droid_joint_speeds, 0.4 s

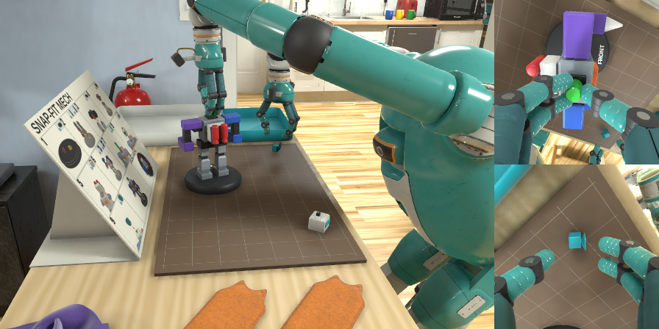R joints 111 87 -72 131 -77 87 101, 396 -226 901, 0 0 -100, -85 52 0, 44, tips 0 -31 146, 12 30 146, -12 30 146. L joints 137 28 -81 52 -70 101 -9, 572 -28 1028, -3 1 -100, 44 -90 -2, 6, tips 0 12 146, 12 -12 146, -12 -11 147. Torso joints 377. Base. Camera 512 914 1302, -2 -91 -41, -100 2 1

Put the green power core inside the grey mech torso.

[0.00, 0.00, 0.00, 0.00, 0.00, 0.00, 0.00, 0.65, 0.000, 0.000, 0.000, 0.000, 0.000, 0.000, 0.000, 0.000, 0.000, -0.01, 0.00, 0.00, 0.00, 0.00, -0.01, 0.00, 1.00, 0.000, -0.003, -0.002, 0.000, 0.000, 0.000, 0.000, 0.003, -0.002, 0.000, 0.000, 0.000, 0.000]
